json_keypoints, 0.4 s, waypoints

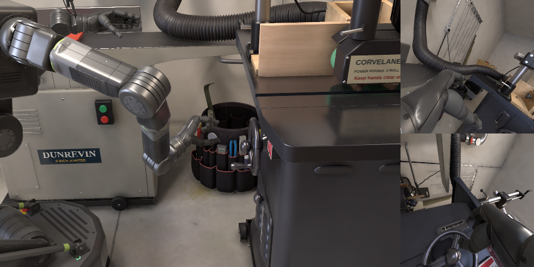R 487 -462 684, 85 -46 -27, 50 51 71, 26, tips 15 18 124, 15 76 125, 6 44 74, -10 40 66, -21 39 60. L 484 -63 944, 38 -87 -32, -92 -32 -22, 96, tips 15 12 123, 21 -106 124, 4 -106 125, -13 -107 122, -28 -104 102. Camera -404 -1277 1368, 62 61 -50, 69 -72 -2
{"right": {"points": [385.6, -406.4, 715.9, 475.8, -473.2, 667.4, 498.8, -449.8, 700.0], "thumb": [15.1, 18.3, 124.3], "index": [15.2, 75.6, 125.3], "middle": [6.0, 43.6, 74.4], "ring": [-10.1, 40.2, 66.5], "little": [-21.4, 38.9, 59.6]}, "left": {"points": [438.5, 41.5, 982.5, 430.5, -81.3, 931.4, 537.3, -44.2, 957.2], "thumb": [15.0, 11.9, 123.1], "index": [21.1, -105.6, 124.2], "middle": [4.0, -106.2, 125.3], "ring": [-12.6, -106.9, 121.5], "little": [-28.1, -104.4, 102.2]}}

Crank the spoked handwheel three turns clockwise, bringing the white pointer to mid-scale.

{"right": {"points": [378.6, -427.1, 638.4, 471.8, -486.2, 587.6, 490.9, -466.8, 614.7], "thumb": [15.6, 25.2, 123.3], "index": [15.7, 68.8, 124.3], "middle": [5.9, 43.6, 74.5], "ring": [-10.1, 40.2, 65.5], "little": [-20.6, 39.0, 59.7]}, "left": {"points": [438.5, 41.4, 982.2, 430.5, -81.6, 931.3, 537.4, -44.5, 957.2]}}
